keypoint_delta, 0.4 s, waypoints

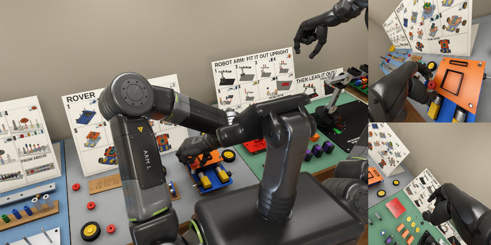R 387 349 768, -1 100 0, -67 0 74, 17, tips 15 24 124, 15 69 126, 6 44 74, -10 40 66, -21 40 59. L 35 653 575, 0 100 1, 95 0 -31, 39, tips 15 -20 124, 23 -74 125, 7 -74 125, -10 -40 66, -21 -39 59. Base. Camera 758, 0 64 77, 100 0 0

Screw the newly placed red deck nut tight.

R499499499504501497497501504t500500501i500499500m500500500r500500500l500500501 L502501500506501513491501485t500500500i501499500m500500500r500500500l500500500 B500500500
